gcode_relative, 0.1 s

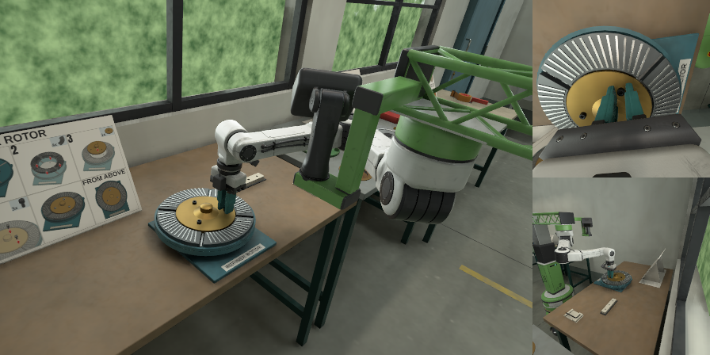R 809 27 82, 0 0 -100, -100 -6 0, 18. Base. Camera 169 664 700, 54 -68 -49, -73 -67 13

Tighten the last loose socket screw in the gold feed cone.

G91 G1 X0.2 Y0.0 Z0.5 A0.0 B0.1 C11.9 S18.2
